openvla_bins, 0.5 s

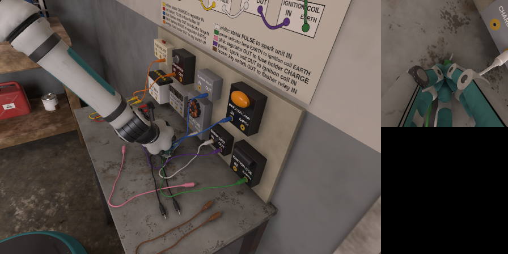R -71 53 808, 28 24 93, 71 60 -36, 9, tips 0 -11 149, 10 -3 150, 6 9 151, -8 13 147, -9 -2 151. Base. Camera 553, 5 -80 -59

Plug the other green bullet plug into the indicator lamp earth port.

127 125 126 128 128 128 0 128 135 124 117 132 122 121 119 122 134 119 123 137 131 123 128 128 128
